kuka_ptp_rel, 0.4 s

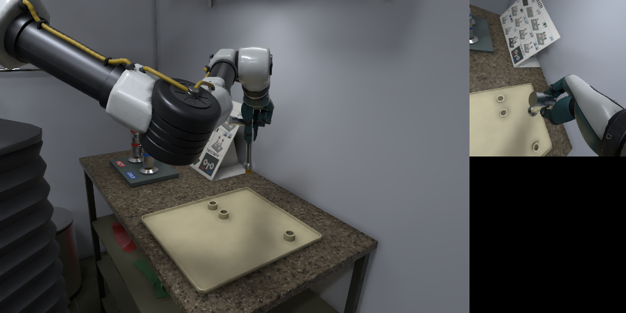R joints 6 64 105 63 -66 5, 466 -471 251, 0 0 -100, 99 15 0, 10, tips 14 33 124, 24 56 126, 5 58 125, -10 43 56, -22 42 51. Torso joints 460. Base. Camera -344 -701 512, 89 30 -36, 33 -94 5

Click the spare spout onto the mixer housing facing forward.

PTP_REL {A1 15.94, A2 -25.34, A3 5.67, A4 -25.68, A5 -25.98, A6 6.26}
GRIP(0.0)
